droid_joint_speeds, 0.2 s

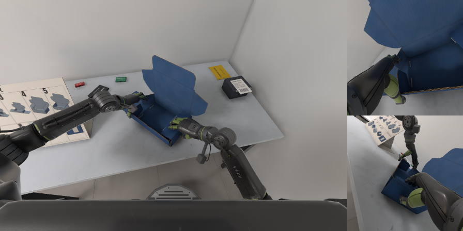R joints -3 16 -21 121 -140 57 152, 379 -27 855, 22 30 -93, 55 74 37, 51, tips 15 37 124, 21 102 126, 4 103 125, -12 102 121, -27 98 106. L joints 47 51 -66 103 45 -48 35, 510 182 859, 2 -10 -99, -93 36 -6, 96, tips -14 -2 119, 21 -124 111, 4 -126 111, -16 -127 109, -29 -118 91. Torso joints 461. Base. Head 0 55. Camera 93 1 1419, 57 0 -82, 0 -100 0

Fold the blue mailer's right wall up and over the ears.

[0.11, -0.08, -0.06, -0.02, -0.19, 0.24, 0.14, 0.44, 0.001, -0.013, 0.002, 0.000, 0.014, -0.002, 0.000, -0.019, 0.000, -0.005, -0.025, 0.000, 0.002, -0.029, 0.012, 0.00, 0.00, 0.00, 0.00, 0.00, 0.00, 0.00, 0.00, 0.000, 0.000, 0.000, 0.000, 0.000, 0.000, 0.000, 0.000, 0.000, 0.000, 0.000, 0.000, 0.000, 0.000, 0.000, 0.000, 0.000, 0.000, 0.00, 0.00, 0.00]
